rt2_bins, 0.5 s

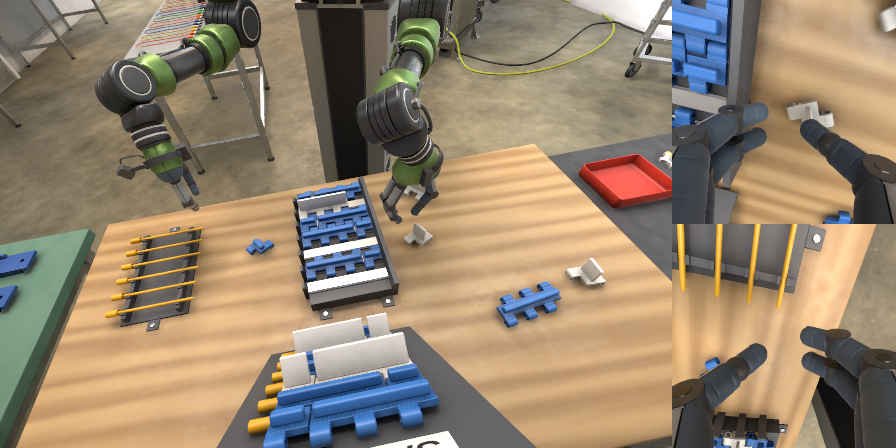R 457 -182 122, -6 -7 -100, -68 -73 9, 27, tips 0 -22 145, 12 21 146, -12 21 146. L 342 270 88, 8 -8 -99, -59 80 -11, 26, tips 0 22 146, 12 -21 147, -12 -21 147. Base. Camera 778 328 576, -57 -29 -77, -35 93 -10

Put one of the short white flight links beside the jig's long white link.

0 128 128 128 128 128 128 201 128 128 128 128 128 128 128 128 128 128 149 115 127 128 183 203 128 128 128 128 128 128 128 128 128 128 128 128
